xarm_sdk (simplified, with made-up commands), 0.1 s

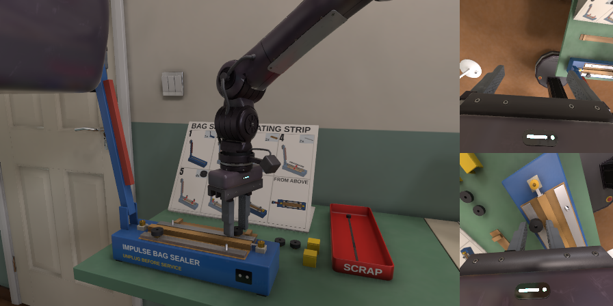R 390 -174 88, 0 0 -100, -91 41 0, 32. L 494 289 402, 0 0 -100, 0 -100 0, 110. Base. Camera -130 -349 341, 92 33 -18, 34 -94 0
right.set_servo_cartesian([390.2, -174.1, 87.8, 180.0, 0.2, -114.0])
right.set_gripper_position(250)
left.set_servo_cartesian([494.5, 289.0, 401.6, 179.9, 0.1, 0.0])
left.set_gripper_position(850)
base.move(0.0, 0.0, 0.0)

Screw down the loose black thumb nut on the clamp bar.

right.set_servo_cartesian([390.6, -174.4, 87.2, 179.9, 0.1, -88.5])
left.set_servo_cartesian([494.4, 288.8, 401.4, 180.0, 0.1, 0.0])
base.move(0.2, -0.1, 0.0)
